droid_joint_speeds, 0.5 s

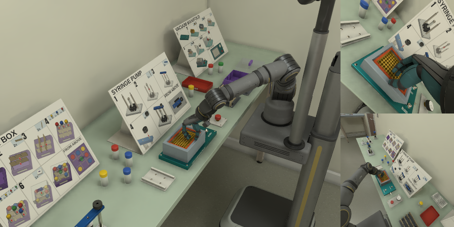R joints 73 -38 127 83 3 57 60, 292 445 90, -11 -3 -99, 99 5 -11, 18, tips 13 23 104, 20 54 105, 5 54 105. Torso joints 530. Base. Camera -202 1471 974, 41 -72 -56, -87 -50 -1

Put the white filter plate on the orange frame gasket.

[0.08, 0.11, 0.14, -0.04, -0.18, 0.06, 0.09, 0.77, 0.000, 0.000, 0.000, -0.001, 0.002, 0.000, 0.000, 0.000, 0.000, 0.000, 0.000, 0.000, 0.000]
